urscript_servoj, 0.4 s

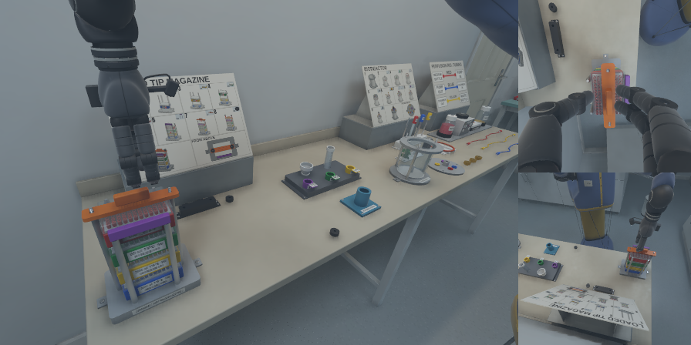R joints 126 1 -120 78 -71 41 16, 829 115 298, -1 -1 -100, -84 54 0, 36, tips 0 -30 177, 15 28 178, -15 29 178. Torso joints 604. Base. Camera 433 357 542, 44 -74 -50, -85 -53 4
servoj([2.1924, 0.0208, -2.0861, 1.3530, -1.2452, 0.7076, 0.2790])
rq_move(195)
set_thumb([0.000, -0.030, 0.177])
set_index([0.015, 0.028, 0.178])
set_middle([-0.015, 0.029, 0.178])
set_torso([0.604])
set_base([0.000, 0.000, 0.0000])

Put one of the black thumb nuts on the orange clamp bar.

servoj([2.2285, 0.1519, -2.1183, 1.4780, -1.2275, 0.6894, 0.5363])
rq_move(194)
set_base([0.000, 0.000, 0.0003])
